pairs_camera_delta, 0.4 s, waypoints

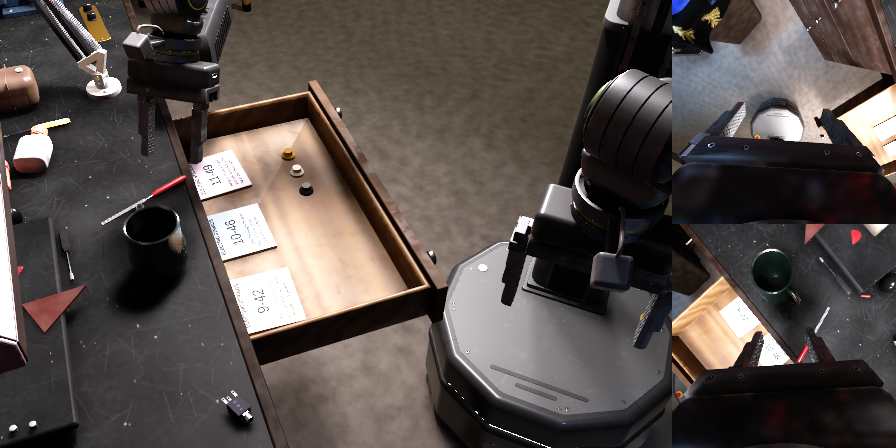R -222 -100 962, -10 93 34, -97 -17 18, 60. L 220 80 652, 0 71 70, -91 -29 29, 110. Camera 807, 0 -71 -70

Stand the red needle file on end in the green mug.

R: position x=+0 y=+0 z=-1 grip=-5 | L: position x=+0 y=+0 z=+0 rotation rx=+0.0 ry=-0.1 rz=+0.1
